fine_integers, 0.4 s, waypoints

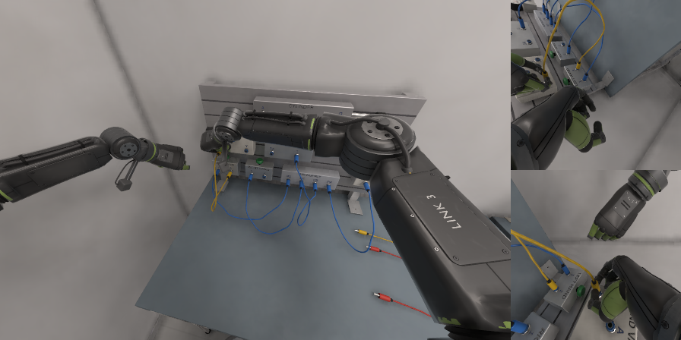R 626 127 1095, 62 -18 -76, 18 98 -9, 3, tips 17 34 106, 18 58 108, 7 45 63, -10 43 56, -22 42 51. L 604 302 1049, 67 33 -67, -13 93 34, 11, tips 17 -29 107, 18 -65 108, 7 -44 74, -10 -40 66, -22 -39 59. Base. Head 0 40. Camera 109 3 1445, 76 0 -65, 0 -100 0
62573,12733,109531,1858,24364,-1872,281,1716,3354,10635,1835,5768,10794,657,4501,6329,-995,4313,5617,-2165,4183,5124,60384,30249,104862,104,23462,4738,1095,1723,-2859,10654,1784,-6530,10757,660,-4378,7412,-966,-4019,6595,-2159,-3886,5904,0,0,0,-5,7002

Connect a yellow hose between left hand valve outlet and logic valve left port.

63068,12688,109583,1857,24357,-1872,0,1754,3848,10383,1937,5114,10435,659,4499,6339,-1032,4311,5598,-2195,4180,5163,60414,30273,104834,102,23468,4734,1071,1726,-2851,10656,1763,-6591,10780,660,-4381,7425,-968,-4006,6547,-2122,-3883,5828,-3,-17,0,2,7003
